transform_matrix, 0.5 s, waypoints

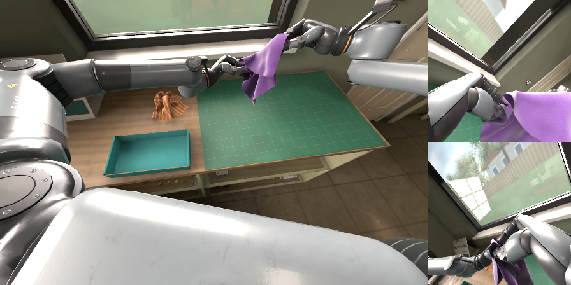R 595 -97 1199, -33 89 -31, 93 36 5, 0, tips 16 38 124, 24 49 125, 6 49 126, -13 48 121. L 632 -15 1095, 12 -99 -11, -99 -12 -3, 0, tips 15 -38 124, 24 -49 125, 6 -50 124, -13 -47 121. Base. Head 10 60. Camera 116 12 1416, 49 9 -87, 17 -98 0
right matrix: -0.159 0.930 -0.332 0.595 0.274 0.364 0.890 -0.097 0.948 0.051 -0.313 1.199; gripper: 0.000; thumb: 0.016 0.038 0.124; index: 0.024 0.049 0.125; middle: 0.006 0.049 0.126; ring: -0.013 0.048 0.121
left matrix: -0.013 -0.993 0.121 0.632 -0.108 -0.119 -0.987 -0.015 0.994 -0.026 -0.106 1.095; gripper: 0.000; thumb: 0.015 -0.038 0.124; index: 0.024 -0.049 0.125; middle: 0.006 -0.050 0.124; ring: -0.013 -0.047 0.121
base: 0.000 0.000 0.000
head: 0.175 1.048

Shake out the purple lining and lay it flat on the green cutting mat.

right matrix: -0.156 0.932 -0.328 0.593 0.264 0.360 0.895 -0.111 0.952 0.053 -0.302 1.175; thumb: 0.019 0.055 0.118; index: 0.023 0.040 0.121; middle: 0.006 0.043 0.123
left matrix: -0.024 -0.994 0.102 0.625 -0.246 -0.093 -0.965 -0.002 0.969 -0.048 -0.242 1.136; thumb: 0.018 -0.056 0.118; index: 0.023 -0.040 0.121; middle: 0.006 -0.047 0.123; ring: -0.012 -0.047 0.121
head: 0.172 1.046
